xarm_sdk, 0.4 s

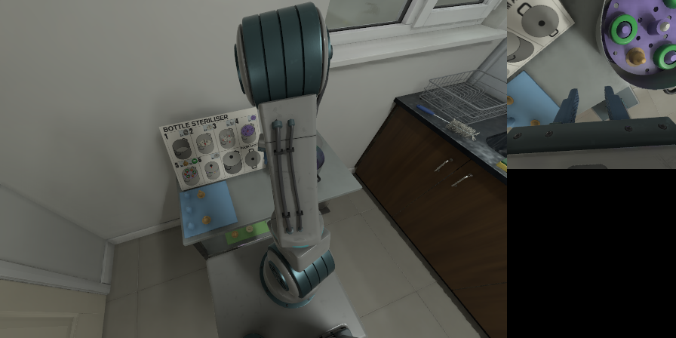R 432 -94 199, 0 -1 -100, -48 -88 0, 39. Base. Head -18 52. Camera -5 127 781, 58 -19 -79, -31 -95 0
arm.set_servo_cartesian([432.1, -94.0, 199.4, 179.7, -0.2, -28.5])
arm.set_gripper_position(302)
base.move(0.0, 0.0, 0.0)
head.move(-18.1, 52.4)

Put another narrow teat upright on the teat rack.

arm.set_servo_cartesian([426.4, 3.4, 164.3, 180.1, -0.1, -27.4])
arm.set_gripper_position(341)
head.move(-18.2, 52.4)
